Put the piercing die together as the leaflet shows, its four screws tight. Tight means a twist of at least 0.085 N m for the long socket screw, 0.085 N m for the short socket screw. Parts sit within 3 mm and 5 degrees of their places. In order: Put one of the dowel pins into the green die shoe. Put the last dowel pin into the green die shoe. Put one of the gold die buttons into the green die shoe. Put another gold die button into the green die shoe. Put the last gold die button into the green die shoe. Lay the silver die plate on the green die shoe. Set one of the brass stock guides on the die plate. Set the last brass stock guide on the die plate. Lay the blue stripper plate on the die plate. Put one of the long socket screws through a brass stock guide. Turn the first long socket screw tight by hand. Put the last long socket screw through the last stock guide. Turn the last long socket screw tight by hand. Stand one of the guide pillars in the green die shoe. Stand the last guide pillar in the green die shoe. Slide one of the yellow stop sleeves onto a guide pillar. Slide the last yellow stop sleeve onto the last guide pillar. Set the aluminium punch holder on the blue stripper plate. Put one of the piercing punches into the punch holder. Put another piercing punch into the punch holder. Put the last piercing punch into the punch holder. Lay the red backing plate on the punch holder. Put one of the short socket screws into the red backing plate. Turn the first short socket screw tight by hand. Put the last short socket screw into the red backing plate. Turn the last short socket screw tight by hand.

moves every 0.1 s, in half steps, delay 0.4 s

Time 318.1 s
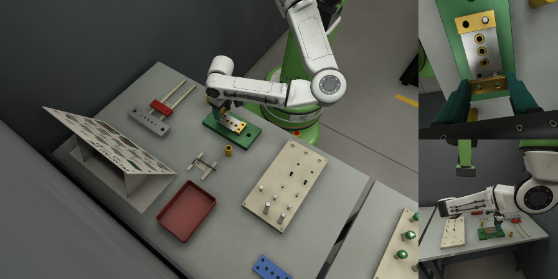C558 R497731426500600500438500422056e573663394

hold
R499500498
R499504498500498500500
R500508500
R500510500
R500510500
R500510500
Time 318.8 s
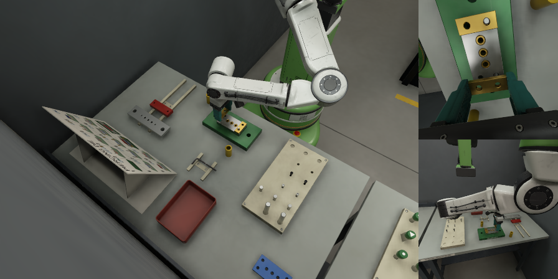C558 R497731425500600500438500421056e574664394

R500510500
R500510500
R500510500
R500510500
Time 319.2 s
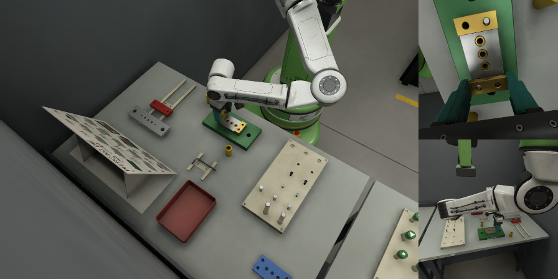C558 R497733425500600500439500421056e574665395

R500510500
R500510500
hold
hold
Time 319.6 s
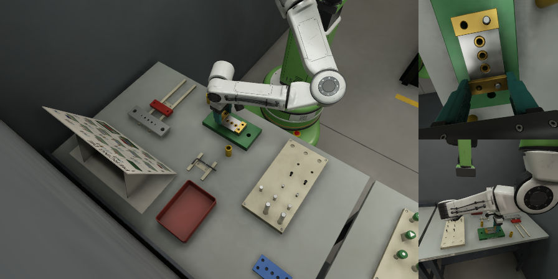C558 R497736425500600500439500421056e574666395

hold
hold
R500502500500500500510
hold
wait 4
